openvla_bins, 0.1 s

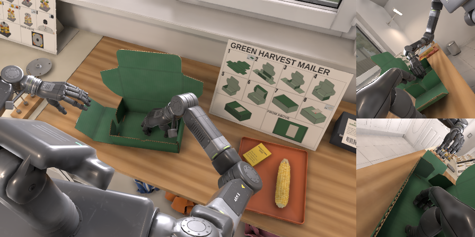R -80 58 1114, 3 56 83, -98 -15 13, 50, tips 15 14 124, 21 79 125, 4 79 125, -12 80 122, -27 82 110. L -378 -34 1063, 49 55 68, -85 16 49, 96, tips 15 12 123, 21 -101 126, 4 -106 125, -12 -106 122, -28 -104 102. Base. Camera 1728, -3 -56 -83

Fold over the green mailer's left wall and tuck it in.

128 128 128 128 128 128 125 128 128 128 128 128 128 128 128 128 128 128 128 128 128 128 131 133 135 127 134 125 212 128 125 128 128 130 128 128 131 128 128 131 128 128 130 129 128 128 128
